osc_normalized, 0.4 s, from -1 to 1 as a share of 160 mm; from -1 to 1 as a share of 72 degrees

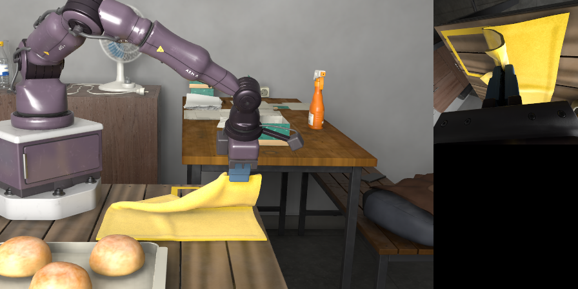R 394 188 113, -28 28 -92, 65 -65 -39, 4. Camera 1025 -605 417, -64 73 -24, 75 66 3

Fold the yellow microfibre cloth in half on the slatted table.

[0.179, -0.180, -0.326, 0.127, 0.126, 0.001, 0.92]
